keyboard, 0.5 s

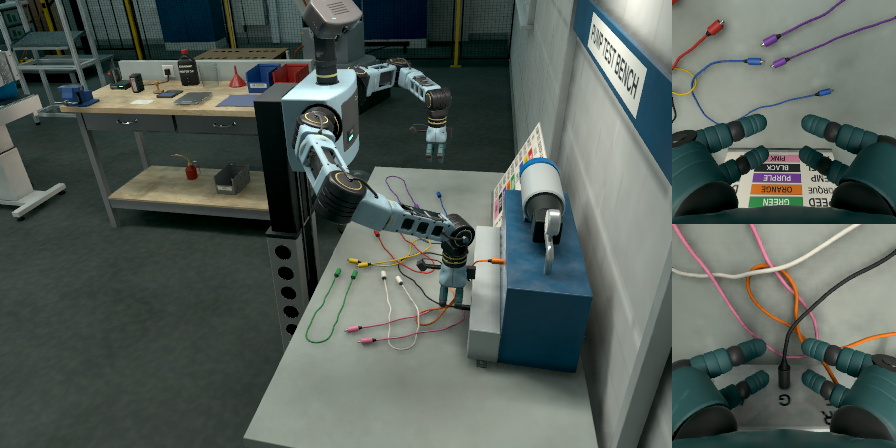R 242 870 1061, -1 100 0, 25 0 97, 30, tips 19 -23 109, 19 23 109, -19 25 110, -19 -23 109. L 297 732 1659, 0 100 0, 26 0 97, 29, tips 19 23 109, 19 -23 110, -19 -23 110, -19 23 110. Base. Camera 917, -3 50 87, 100 6 0

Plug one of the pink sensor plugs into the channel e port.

R> a63 r78 w25 e26 middle 0 -4 0
